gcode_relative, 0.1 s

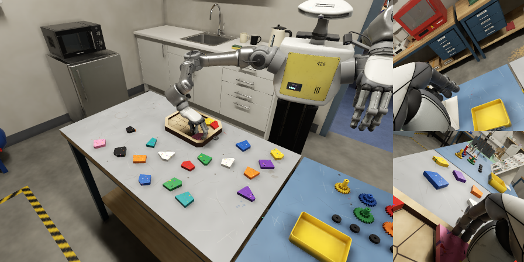R 455 -423 891, 3 15 -99, 26 95 15, 48, tips 13 19 134, 26 83 135, 6 82 135, -11 47 60. L 616 117 1239, 0 0 -100, -100 0 0, 104, tips 9 10 133, 25 -112 135, 7 -113 135, -11 -113 131. Base. Camera 1261 -58 1543, -74 -34 -58, -42 91 0

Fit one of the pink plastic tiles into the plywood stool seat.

T1 G91 G1 X0.7 Y-0.1 Z-0.3 A0.0 B0.0 C0.0 S33.9
T1 M100 (thumb) 0.0 -7.0 1.0
T1 M100 (index) 0.0 3.0 0.0
T1 M100 (middle) 0.0 3.0 1.0
